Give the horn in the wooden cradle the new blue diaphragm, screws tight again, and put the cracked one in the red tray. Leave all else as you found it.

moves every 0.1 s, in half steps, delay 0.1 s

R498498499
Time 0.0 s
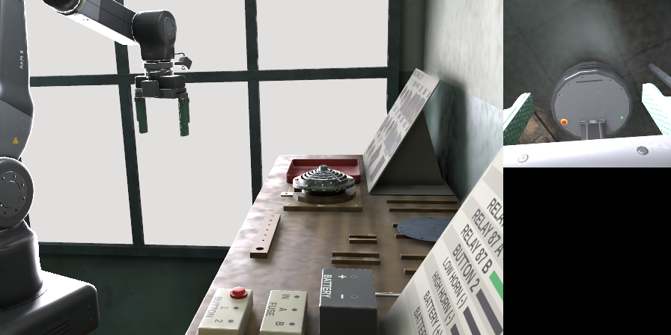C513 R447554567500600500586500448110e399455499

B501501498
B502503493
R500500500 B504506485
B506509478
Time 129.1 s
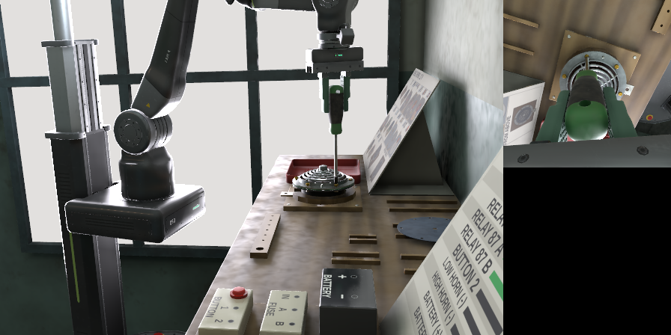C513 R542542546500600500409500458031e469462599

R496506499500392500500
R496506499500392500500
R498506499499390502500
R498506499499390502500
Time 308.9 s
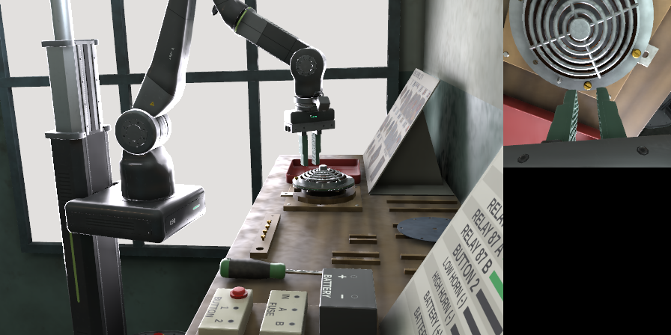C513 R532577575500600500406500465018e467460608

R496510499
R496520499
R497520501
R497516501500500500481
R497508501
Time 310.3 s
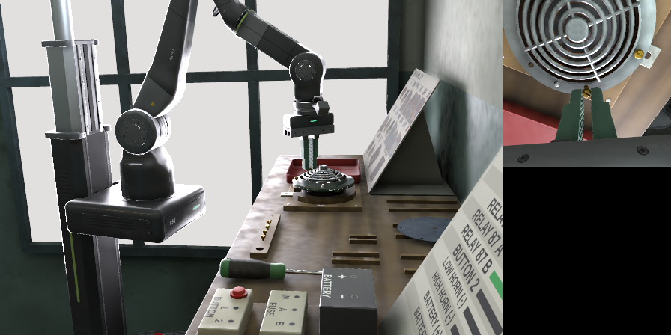C513 R531579575500600500406500465008e468461608

hold
hold
R499480502
R495464497500498500500
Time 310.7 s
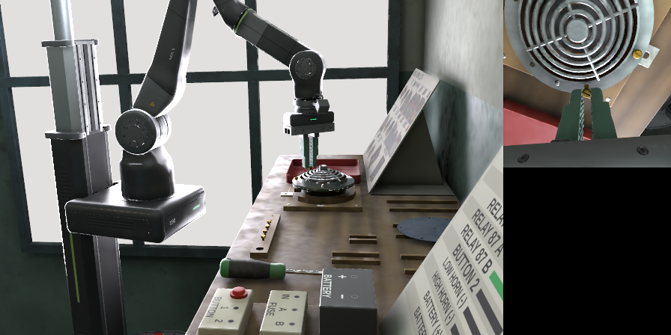C513 R531577575500600500406500465008e467460608

R481466467500482500500
R466478433500464500500
R458488413500454500500
R456494406499450502500
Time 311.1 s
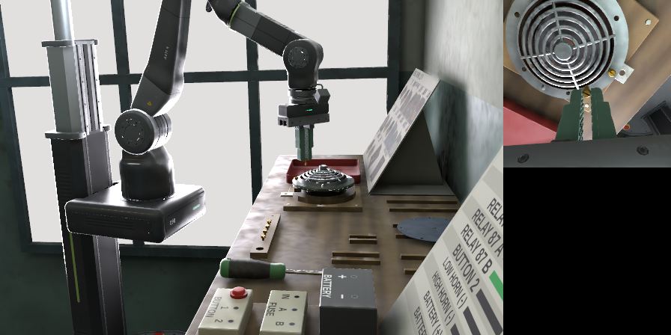C513 R525572563501600500417501444008e463459604

R451502403499450502500
R449508401499450502500
R449512401497448501500
R450516404498446499500
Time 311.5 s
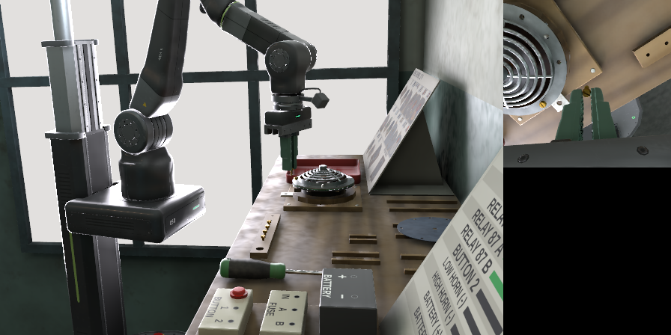C513 R515574541500600500445500417008e462461594

R455530408498446499500
R459544415499450502500
R468546434499460502500
R479542454497472501500
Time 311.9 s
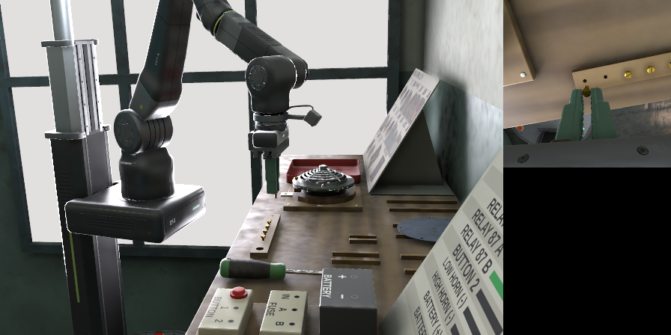C513 R506582522500600501478501402008e465466582

R490528479
R498512496498496499500
R499504504
hold
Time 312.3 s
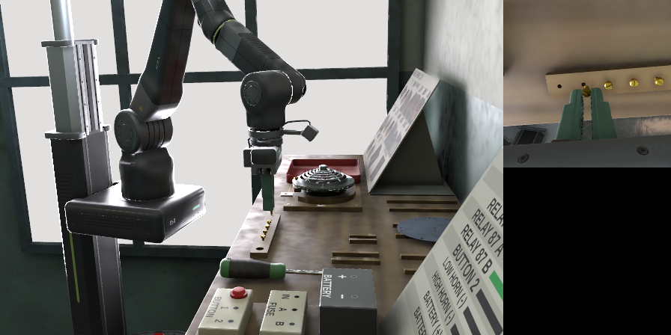C513 R505586519500600500485500401008e467468579

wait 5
R501498503
hold
hold
R498498503
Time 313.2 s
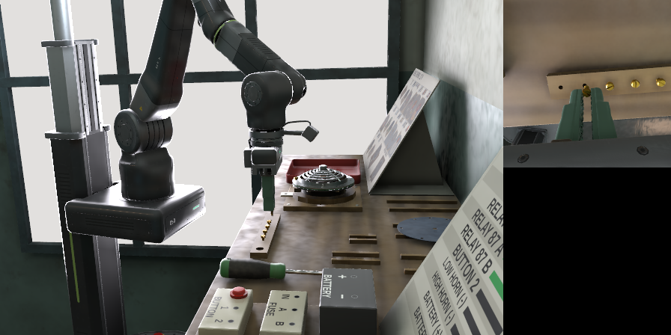C513 R505586519500600500484500401008e467468579

hold
R497500505
R494504508
R494506508
R497506505
R498506503
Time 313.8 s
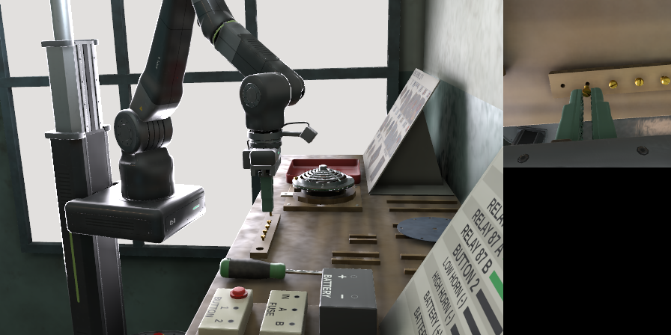C513 R504588520500600500484500401008e467468579

R499506502
R499504502
hold
R499500502
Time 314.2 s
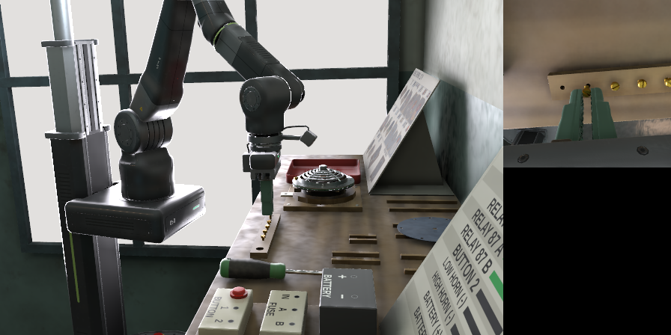C513 R504589520500600500484500401008e467468579

R499502502
hold
R498502503
hold
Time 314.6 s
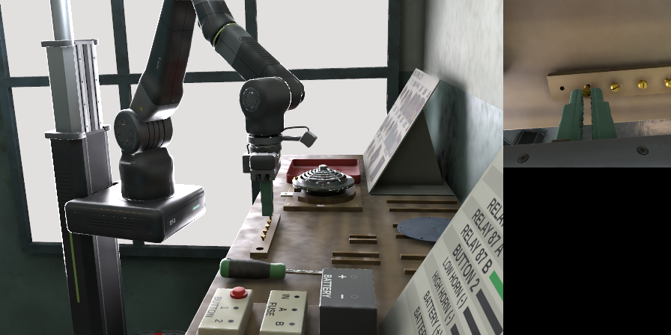C513 R504589520500600499484500401008e467468578

hold
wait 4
R498494503
R498486503
R502478501
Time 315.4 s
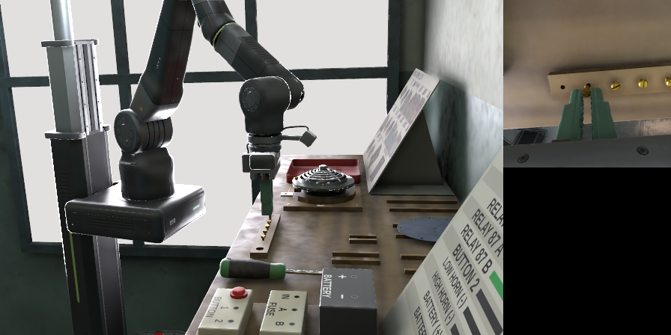C513 R504588521500600500484500401008e467468579

R504476501
R502484501
hold
hold
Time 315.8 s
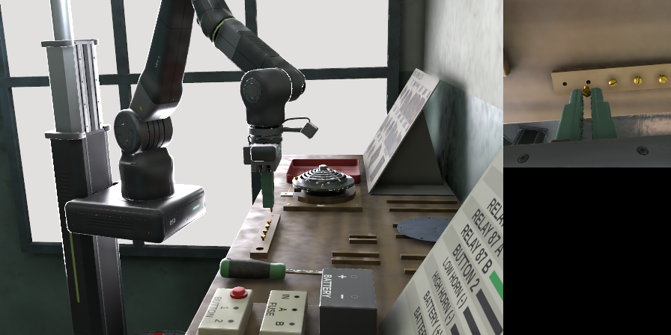C513 R505585520500600500484500401008e466467580

R496508502
R494516501
R494514501
R499508502
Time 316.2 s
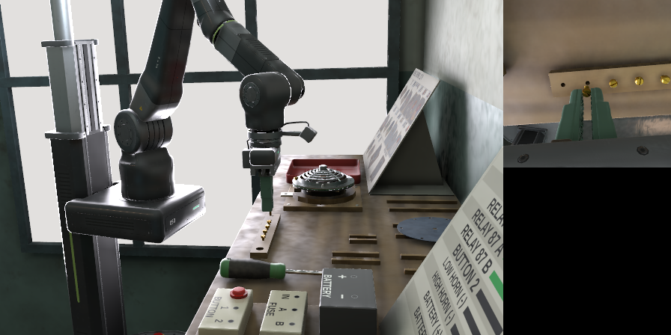C513 R504588520500600500484500401008e467468579

R499506502
R499504502
R499502502
hold
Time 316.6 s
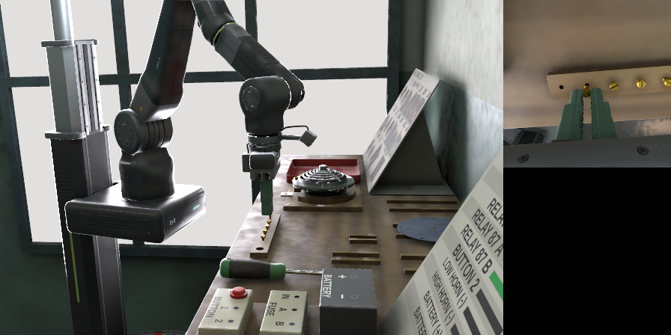C513 R504589520500600500484500401008e467468578

R499502502
hold
R499500502
R501502503
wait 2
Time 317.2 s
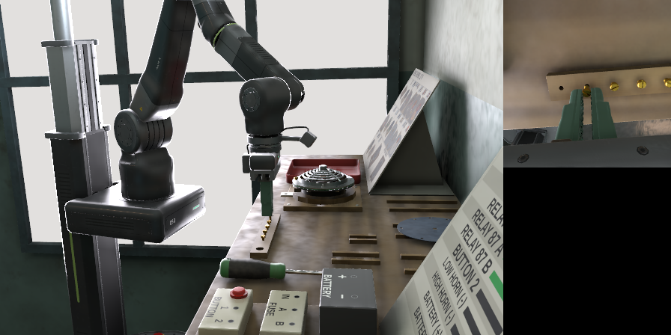C513 R504589520500600500484500401008e468468578

hold
hold
hold
R498502503
R498504503500500500514
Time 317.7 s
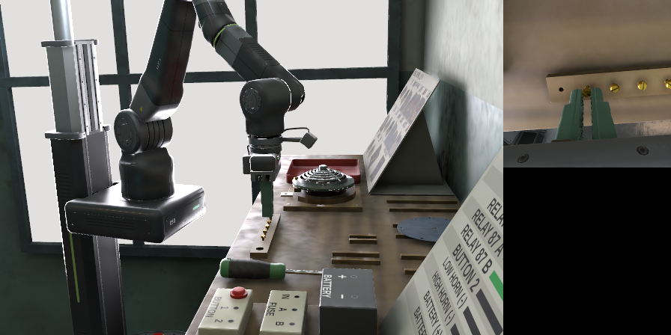C513 R504590520500600499484500401008e468469578

R498504503500500500511
hold
hold
hold
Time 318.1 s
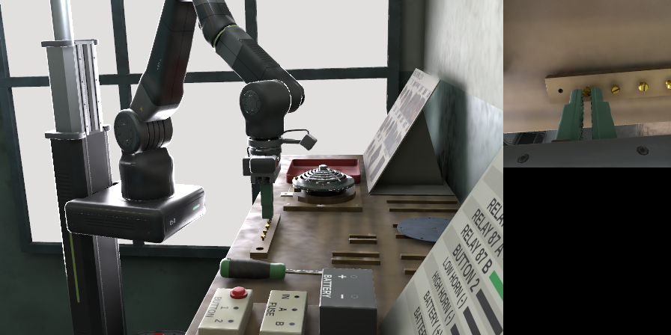C513 R504591520500600499484499401021e468469578

hold
hold
hold
R499486502
R502472508
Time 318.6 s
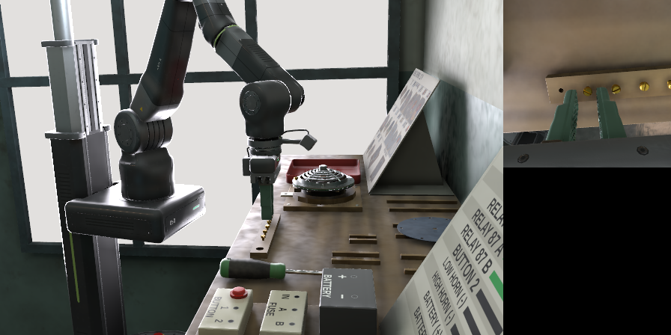C513 R504590520500600500484500401019e468469578

R515462542
R531460578500502500500
R537458601
R539460609
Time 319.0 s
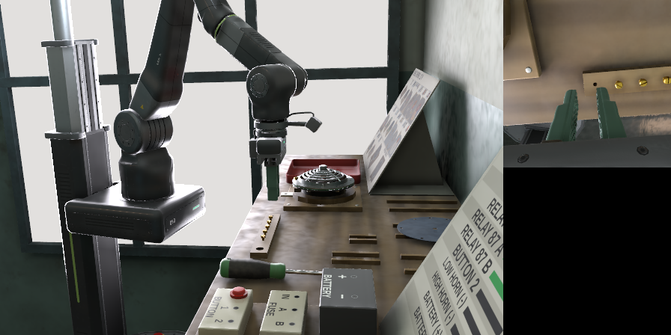C513 R510581535500600499484499401019e465463590

R543468613
R546478612
R540488596
R529496574
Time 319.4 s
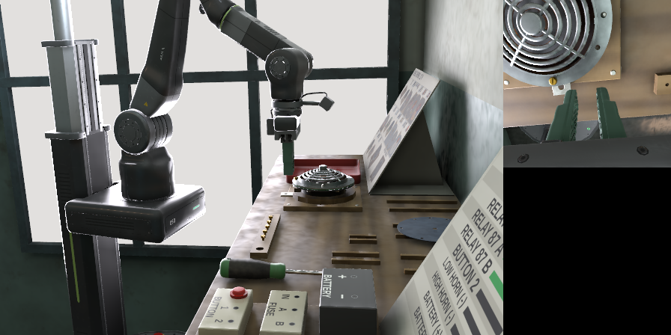C513 R519576558500600499484499401019e463459602

R516502540503502499500
R504506512
R498506499
hold
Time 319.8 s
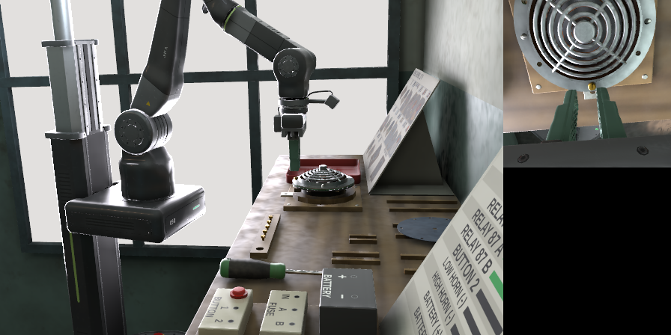C513 R522577563500600500483500402019e463459604

hold
hold
R495502497
R493508493
R495520497
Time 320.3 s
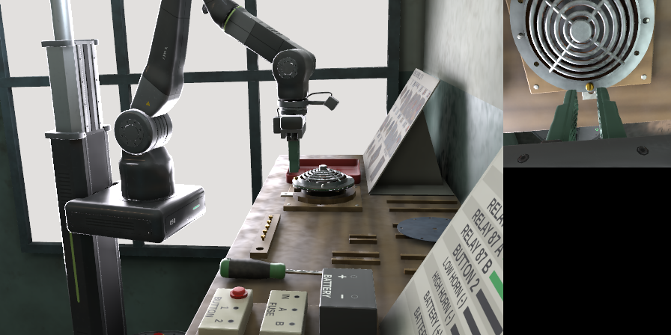C513 R521578562500600500483500402019e464459603

R497526501500500500481
R499518502
hold
hold
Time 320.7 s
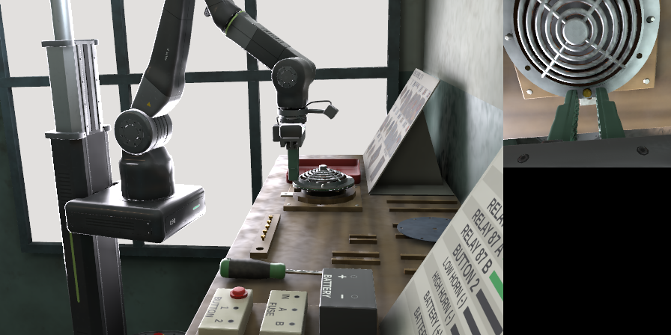C513 R521582562500600500483500402008e466461602

hold
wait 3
R498494499
R498490499
R499484502
